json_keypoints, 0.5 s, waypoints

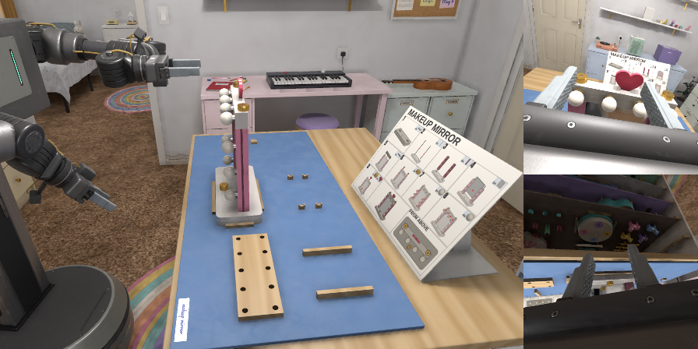R 448 -166 887, 43 40 -81, -67 74 1, 44. L 653 42 1186, 98 21 0, 21 -98 0, 85. Base. Camera 911 -888 1386, -8 87 -48, 100 9 0
{"right": {"points": [395.9, -214.4, 984.1, 469.5, -190.0, 887.0, 426.1, -142.2, 887.6]}, "left": {"points": [535.5, 16.6, 1185.6, 663.9, -9.2, 1185.6, 641.6, 93.4, 1185.9]}, "base": [0.0, 0.0, 0.000]}

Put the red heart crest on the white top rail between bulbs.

{"right": {"points": [395.7, -214.6, 984.1, 469.4, -190.1, 887.0, 426.0, -142.4, 887.5]}, "left": {"points": [534.6, 14.7, 1185.3, 662.9, -11.1, 1185.6, 640.7, 91.4, 1185.8]}}
